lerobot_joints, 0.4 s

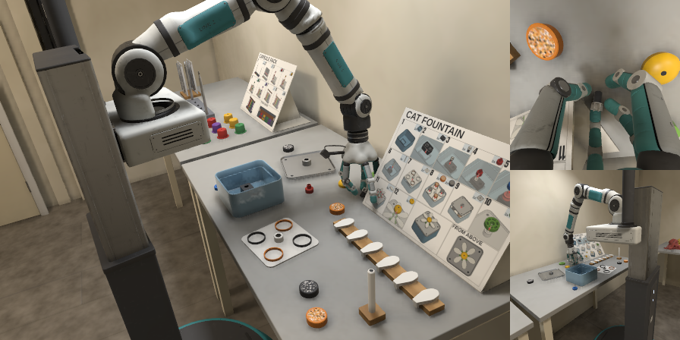R joints 10 64 88 -18 32 5, 588 -135 31, -9 -15 -98, 100 -1 -9, 32, tips 0 -22 147, 35 -11 147, 13 18 147, -16 23 153, -85 -28 146. Torso joints 833. Base. Camera -122 -983 686, 36 82 -45, 87 -46 -14
{"j1.pos": 10.1, "j2.pos": 63.9, "j3.pos": 88.4, "j4.pos": -17.7, "j5.pos": 32.2, "j6.pos": 5.4, "grip.pos": 20, "thumb_x.pos": 0.0, "thumb_y.pos": -21.8, "thumb_z.pos": 146.8, "index_x.pos": 34.7, "index_y.pos": -11.1, "index_z.pos": 146.8, "middle_x.pos": 13.2, "middle_y.pos": 18.0, "middle_z.pos": 146.6, "ring_x.pos": -16.3, "ring_y.pos": 23.2, "ring_z.pos": 152.8, "little_x.pos": -85.3, "little_y.pos": -27.9, "little_z.pos": 146.5, "t1.pos": 832.7, "forward.pos": 0.0, "left.pos": 0.0, "turn_left.pos": 0.0}

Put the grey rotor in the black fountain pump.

{"j1.pos": 10.0, "j2.pos": 63.1, "j3.pos": 89.3, "j4.pos": -17.7, "j5.pos": 32.2, "j6.pos": 5.5, "grip.pos": 21, "thumb_x.pos": 0.0, "thumb_y.pos": -21.7, "thumb_z.pos": 146.3, "index_x.pos": 35.1, "index_y.pos": -11.2, "index_z.pos": 146.8, "middle_x.pos": 13.2, "middle_y.pos": 17.9, "middle_z.pos": 146.6, "ring_x.pos": -16.2, "ring_y.pos": 23.3, "ring_z.pos": 152.8, "little_x.pos": -84.9, "little_y.pos": -27.8, "little_z.pos": 146.7, "t1.pos": 832.7, "forward.pos": 0.0, "left.pos": 0.1, "turn_left.pos": 0.0}
